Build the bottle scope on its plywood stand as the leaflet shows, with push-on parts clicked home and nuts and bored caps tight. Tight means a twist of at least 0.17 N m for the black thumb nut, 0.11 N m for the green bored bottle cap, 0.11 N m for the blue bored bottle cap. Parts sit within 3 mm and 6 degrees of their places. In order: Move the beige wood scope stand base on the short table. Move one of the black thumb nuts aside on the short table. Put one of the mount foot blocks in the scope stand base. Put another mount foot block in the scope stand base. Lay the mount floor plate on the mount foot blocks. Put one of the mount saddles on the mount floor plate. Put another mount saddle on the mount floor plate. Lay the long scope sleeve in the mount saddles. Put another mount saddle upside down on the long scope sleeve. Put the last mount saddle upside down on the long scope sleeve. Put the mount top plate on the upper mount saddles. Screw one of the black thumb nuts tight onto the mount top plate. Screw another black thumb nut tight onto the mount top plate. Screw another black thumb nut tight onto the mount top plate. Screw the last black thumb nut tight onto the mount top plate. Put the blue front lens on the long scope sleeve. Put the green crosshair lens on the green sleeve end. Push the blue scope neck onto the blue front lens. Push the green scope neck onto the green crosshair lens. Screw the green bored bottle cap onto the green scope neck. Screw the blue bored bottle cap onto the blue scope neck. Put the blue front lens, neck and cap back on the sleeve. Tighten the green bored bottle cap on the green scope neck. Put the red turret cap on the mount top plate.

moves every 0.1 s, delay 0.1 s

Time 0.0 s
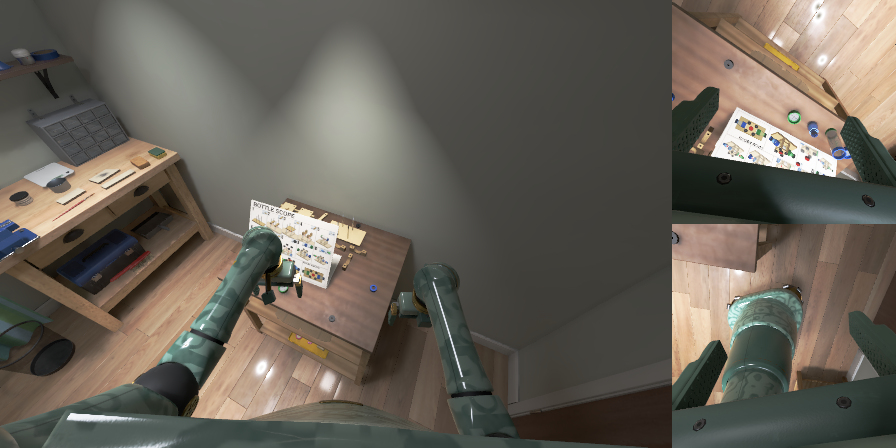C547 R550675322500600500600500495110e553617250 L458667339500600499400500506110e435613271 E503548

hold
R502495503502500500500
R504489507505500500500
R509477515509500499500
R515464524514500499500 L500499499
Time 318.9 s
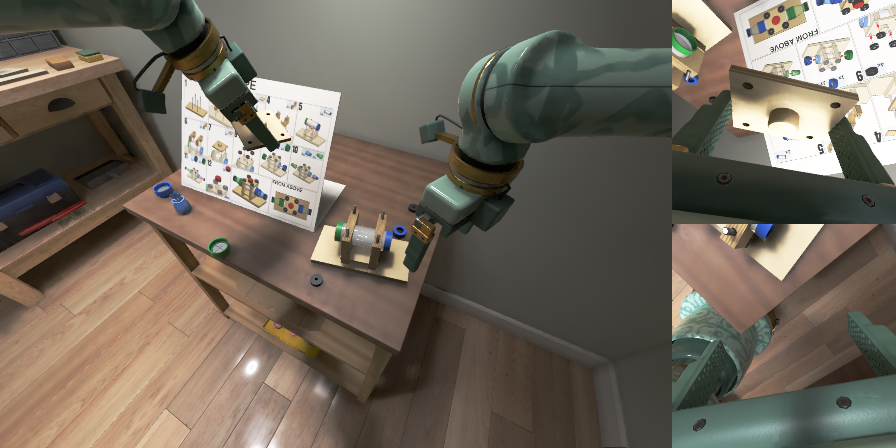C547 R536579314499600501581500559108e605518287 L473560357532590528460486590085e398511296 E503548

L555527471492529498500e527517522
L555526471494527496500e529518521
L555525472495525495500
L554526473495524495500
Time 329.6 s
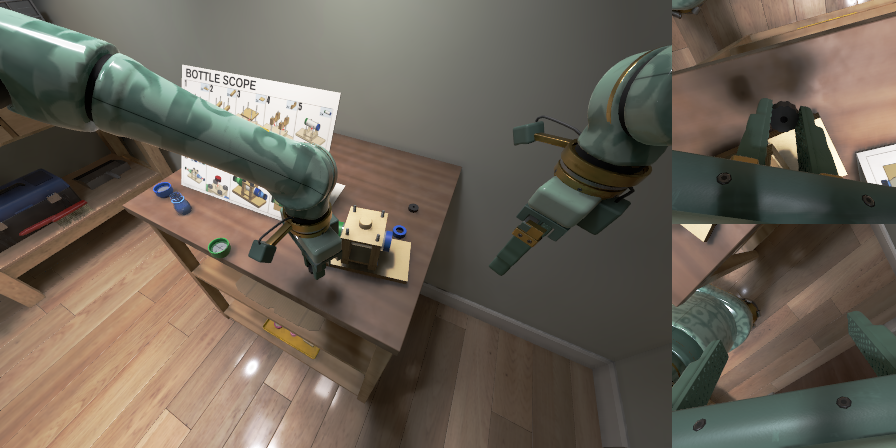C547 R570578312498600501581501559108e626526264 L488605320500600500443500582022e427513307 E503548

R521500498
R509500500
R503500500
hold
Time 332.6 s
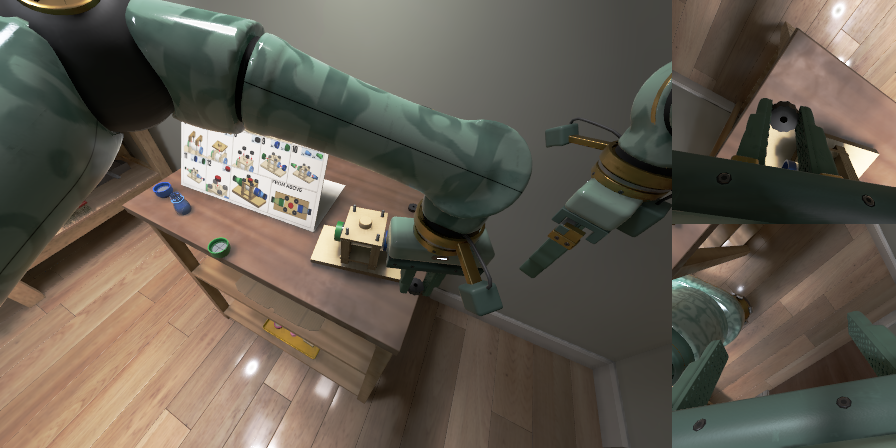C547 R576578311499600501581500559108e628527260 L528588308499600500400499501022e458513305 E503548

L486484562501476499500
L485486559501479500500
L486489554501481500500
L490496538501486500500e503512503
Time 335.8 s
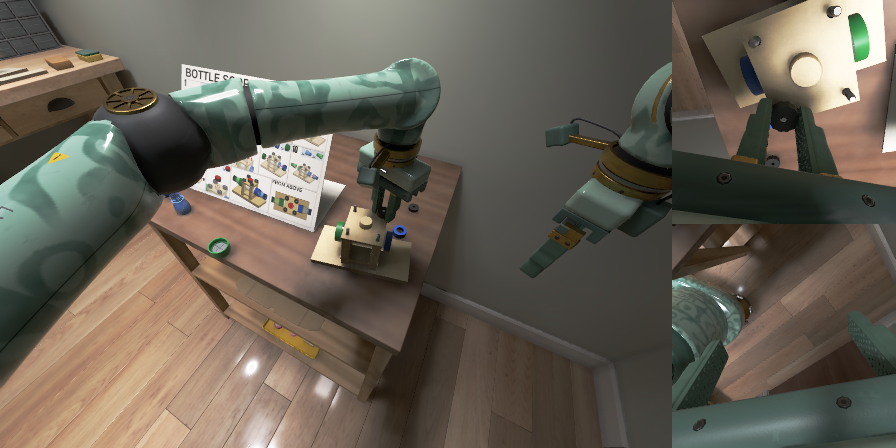C547 R576578311499600501581500559108e629527260 L521591342500600500441500581022e455534310 E503548

L500500499500555500500
L500500499500555500500
L500500499500555500500
L499500499500555500500
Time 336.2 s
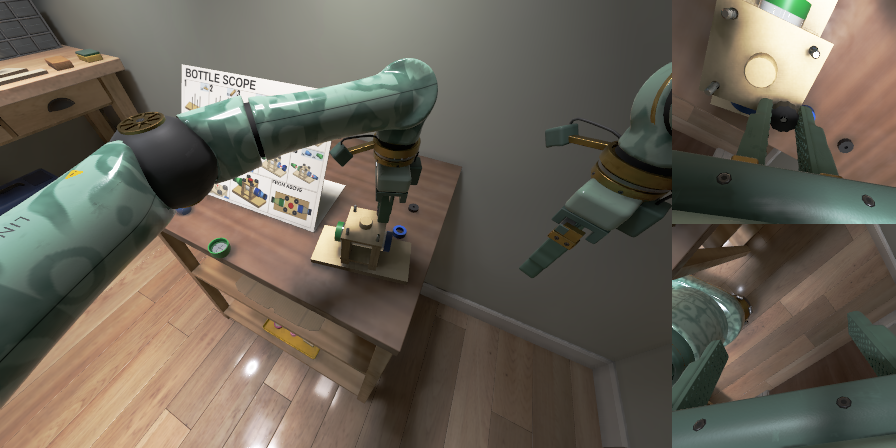C547 R576579311499600501581501559108e628527260 L521591342501600500530500595022e455541311 E503548

L499500499500555500500
L499500499500555500500
L499500499500555500500
L499500499500555500500
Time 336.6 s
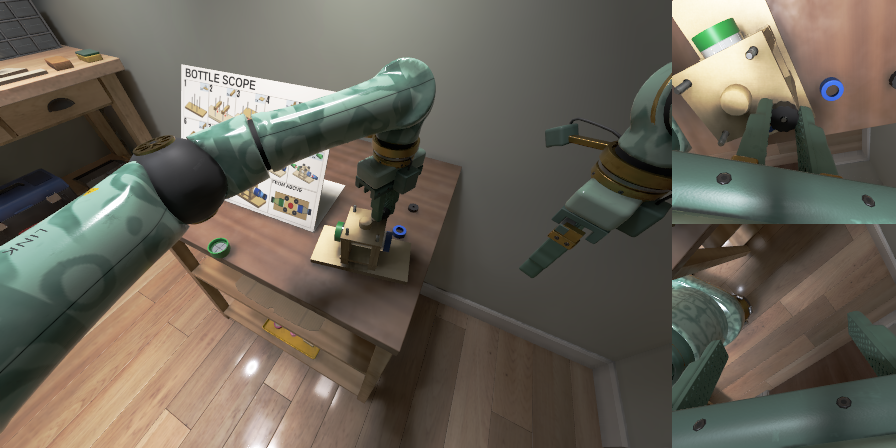C547 R576579311499600501581501559108e628527260 L521591342501600499586500551022e456545310 E503548

L499500499500555500500
L499500499500555500500
L499500499500555501500
L499500499500555500500
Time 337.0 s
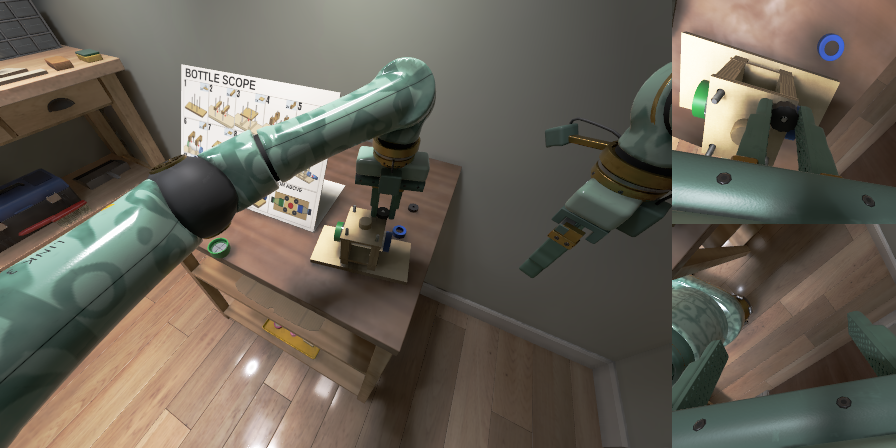C547 R576579311499600501581500559108e628527260 L521591342500600498592499460022e459551309 E503548

L499500499500555500500
L499500500500554500500e504506498
L500500500500555500500
L499500500501555500500
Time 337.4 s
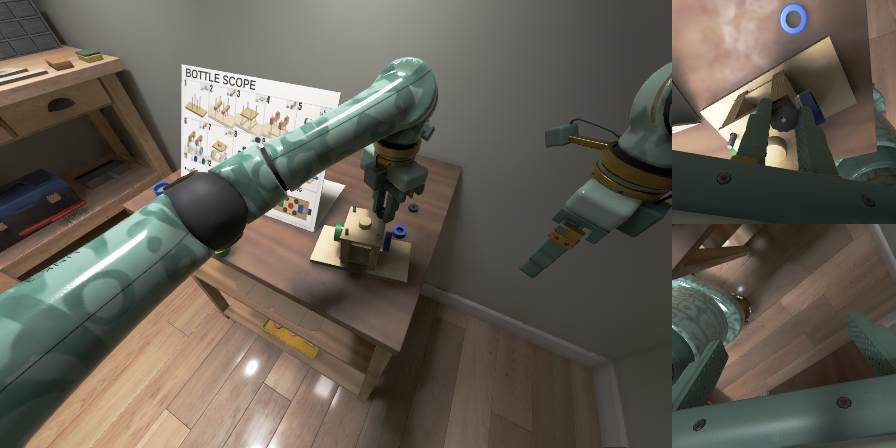C547 R576579311499600501581500559108e628527260 L521591342499600498542499409022e460554308 E503548

L499500500500551500500
L500500500500531500500
L500500500500511500500
hold
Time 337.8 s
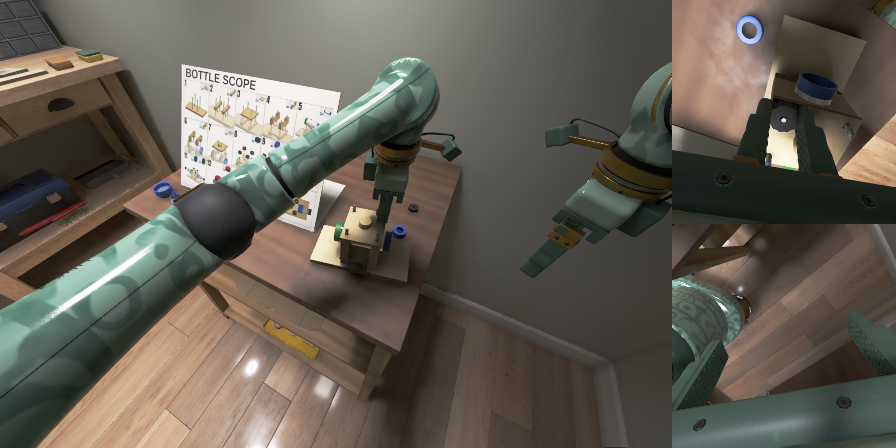C547 R576578311499600501581500559108e628527260 L521591342499600499475499403022e462557307 E503548

hold
L500500500500499500514
L500500500500499500509
L500500499500500500500
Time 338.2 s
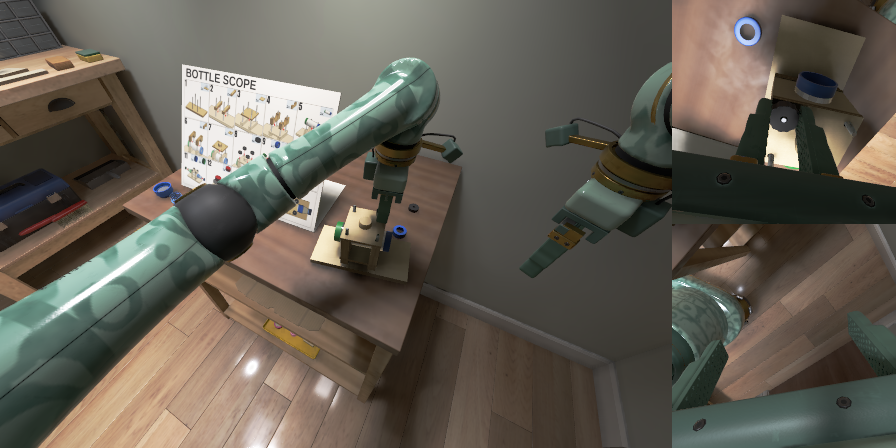C547 R576578311499600501581500559108e629527260 L521591342499600499474499403036e462557307 E503548

hold
L499499499500496500500
L500496500500477500500
L500493500501457500500
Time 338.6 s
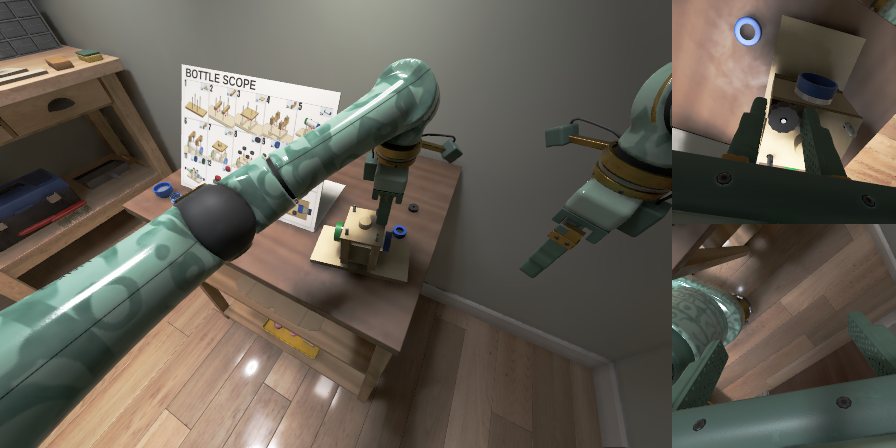C547 R576578311499600501581500559108e628527260 L521591342499600499481499402031e462556307 E503548

L500494499500447500500
L500495499500445500500
L500497500500445500500
L500499499500445500500
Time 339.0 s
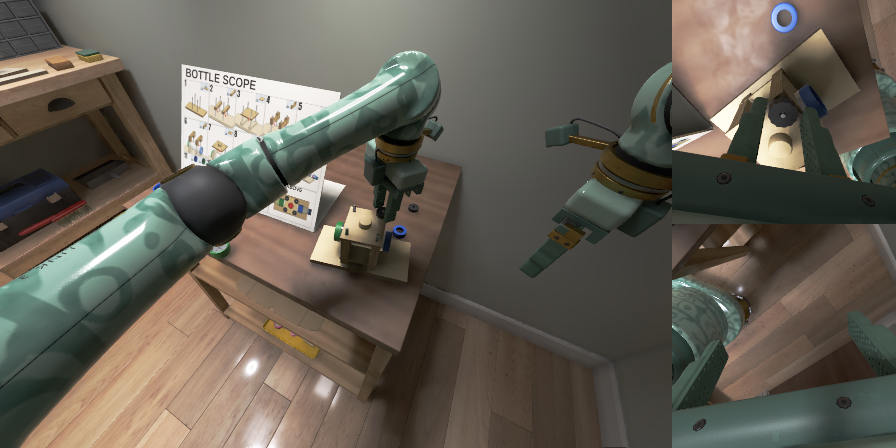C547 R576578311499600501581500559108e628527260 L521589342499600499547499412031e460551309 E503548

L500499499500446500500
L500499499500446500500
L500499499500445500500
L500499500500445500500
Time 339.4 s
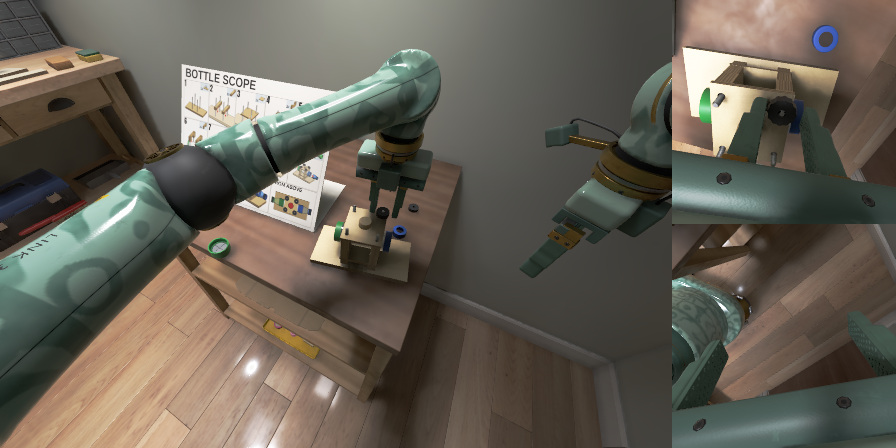C547 R576578311499600501581500559108e628527260 L521589342500600498599500486031e457544310 E503548

L500499500500446500500
L499499499500445500500
L500499499500446500500
L500499500500446500500
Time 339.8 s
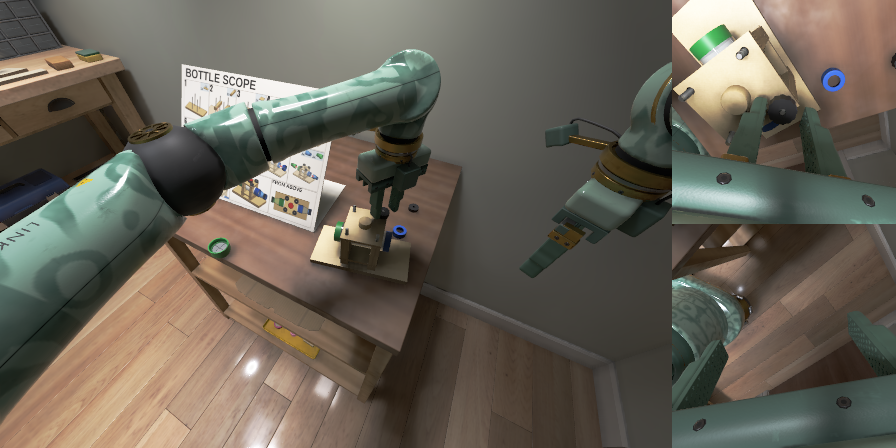C547 R576579311499600501581500559108e628527260 L521589342500600499583501556031e456541310 E503548

L500499499500446500500
L500499499500445500500
L500499499500445500500e500484499
L500499500500446500500
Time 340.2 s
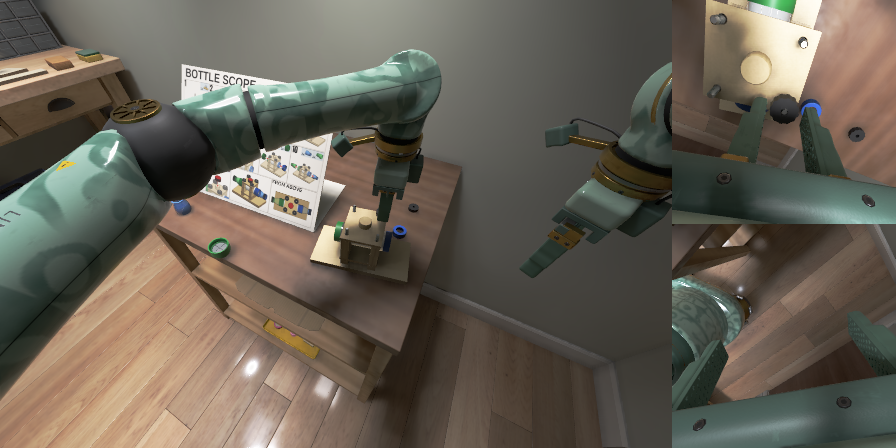C547 R576578311499600501581500559108e629527260 L521589342500600499504501600031e456533310 E503548

L500499500500446500500
L500499499500446500500
L500499499500445500500
L499500499500445500500
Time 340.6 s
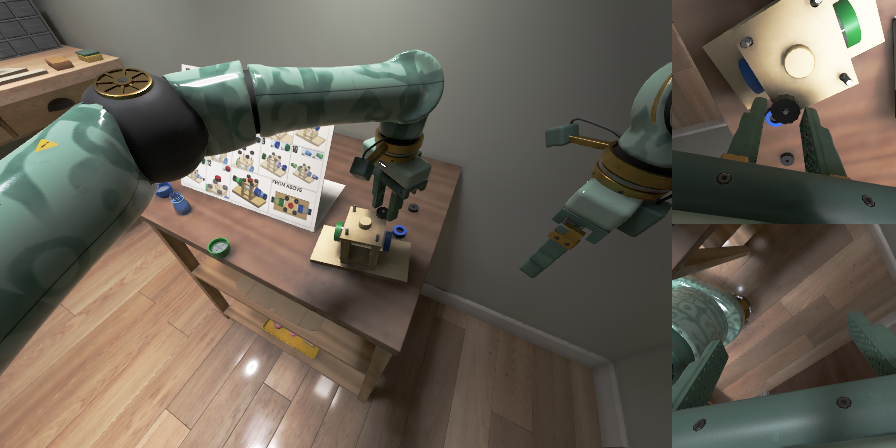C547 R576578311499600501581500559108e628527260 L521589342500600500429500571031e457527309 E503548

L499501499500446500500e504485496
L500502499500446500500
L500503500500446500500
L500505500500450499469e502497499
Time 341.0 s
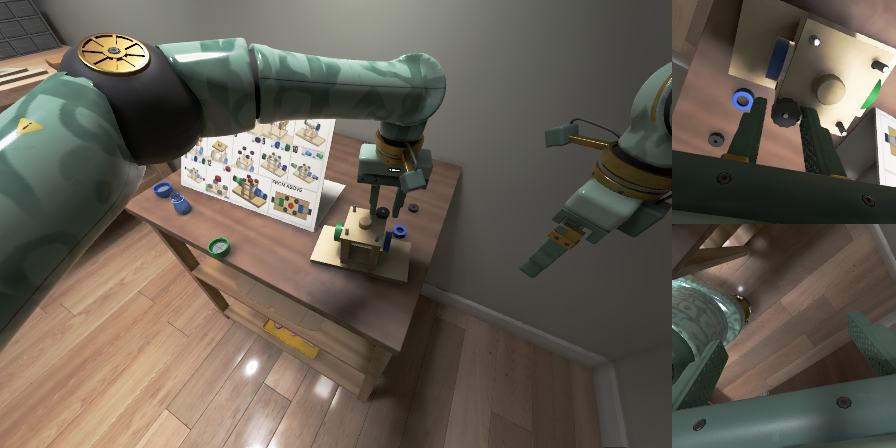C547 R576579311499600501581500559108e628527260 L521590342499600500400499505031e458523308 E503548

L500503500500468499500e499500500
L499501499500489500500
L500500499
L500500499500504500500
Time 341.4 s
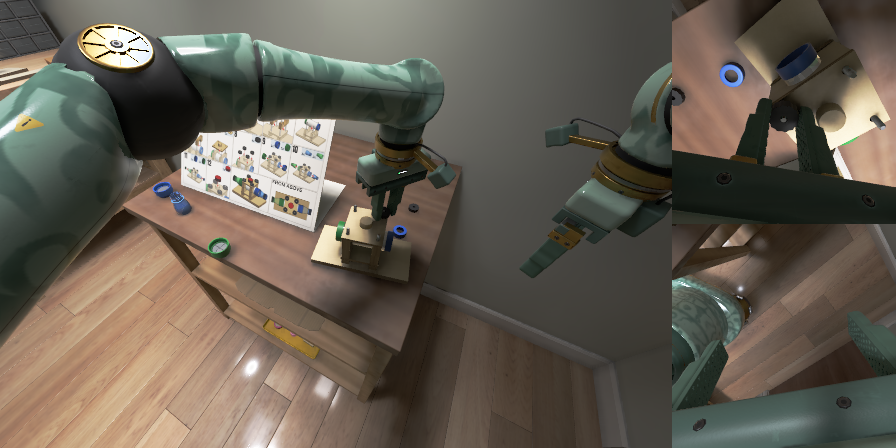C547 R576578311499600501581500559108e628527260 L521591342499600500409499458023e459522307 E503548

L500500499500524500500
L500500499500544500500
L500500499500553500500
L500500499500555500500
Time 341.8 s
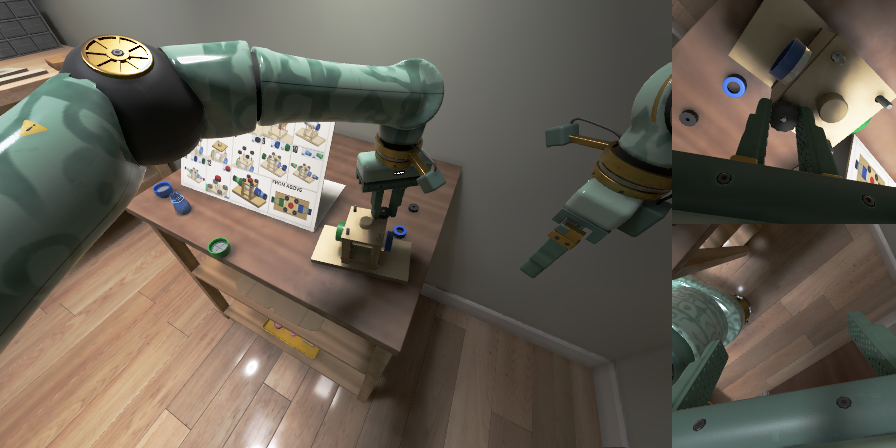C547 R576578311499600501581500559108e629527260 L521591342499600500400499490023e458524308 E503548

L500500499500555500500
L500500499500555500500
L500500499500555500500
L500500499500555500500e499512501
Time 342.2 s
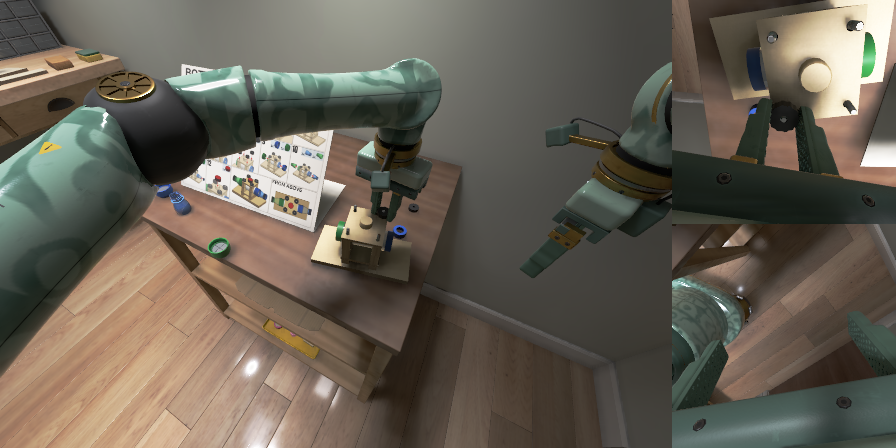C547 R576578311499600501581500559108e629527260 L521591342500600500426500567023e456531310 E503548

L500500499500556500500
L500500499500555500500
L500500499500555500500
L500500499500555500500
